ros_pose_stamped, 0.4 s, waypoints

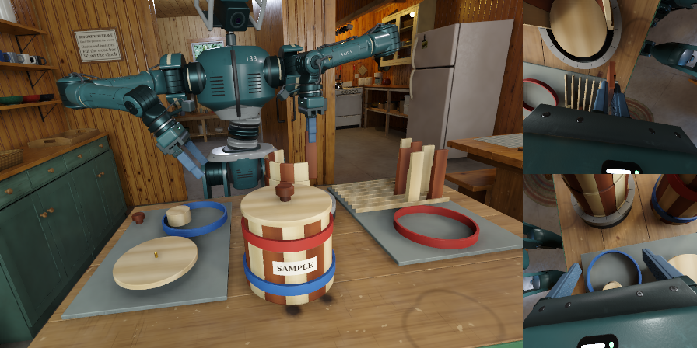R 441 -118 171, 0 55 -84, 100 1 0, 110. L 346 203 195, 0 1 -100, -100 -1 0, 8. Base. Camera 1155 -17 372, -95 7 -32, 10 99 -8
right_pose: {position: {x: 0.4414, y: -0.1183, z: 0.1711}, orientation: {x: -0.676, y: -0.680, z: -0.200, w: 0.202}}
right_gripper: {position: 0.1100}
left_pose: {position: {x: 0.3456, y: 0.2029, z: 0.1954}, orientation: {x: -0.710, y: 0.704, z: 0.004, w: 0.001}}
left_gripper: {position: 0.0080}
base: {forward: 0.0000, left: 0.0000, turn_left: 0.000}

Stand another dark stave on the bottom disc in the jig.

right_pose: {position: {x: 0.4414, y: -0.1184, z: 0.1709}, orientation: {x: -0.676, y: -0.680, z: -0.200, w: 0.203}}
left_pose: {position: {x: 0.3625, y: 0.1488, z: 0.1932}, orientation: {x: -0.714, y: 0.700, z: 0.000, w: -0.001}}
left_gripper: {position: 0.0000}
base: {forward: 0.0000, left: -0.0002, turn_left: 0.000}
